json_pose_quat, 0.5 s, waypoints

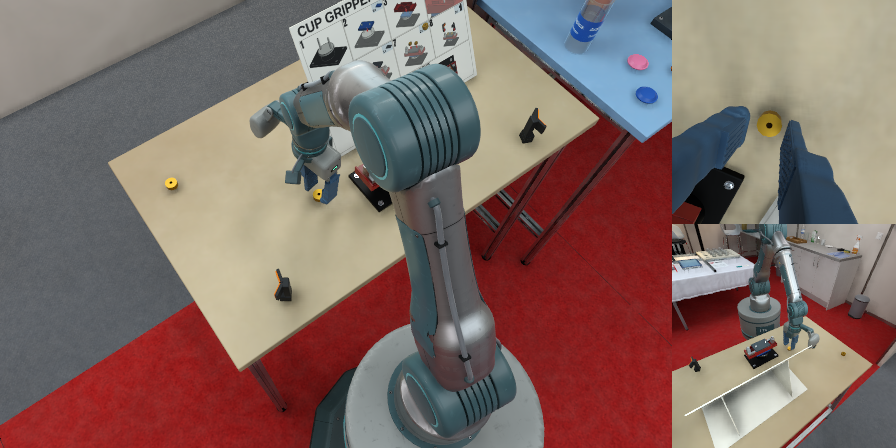R 511 57 38, 0 0 -100, 89 45 0, 33. Base. Camera -38 217 991, 42 -16 -89, -36 -93 0
{"arm": {"position": [0.511, 0.057, 0.038], "rotation": [0.000, 0.525, 0.851, 0.001], "gripper": 0.033}, "base": [0.000, 0.000, 0.000]}

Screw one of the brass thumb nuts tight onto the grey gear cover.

{"arm": {"position": [0.510, 0.057, 0.014], "rotation": [0.000, 0.530, 0.848, 0.001]}}
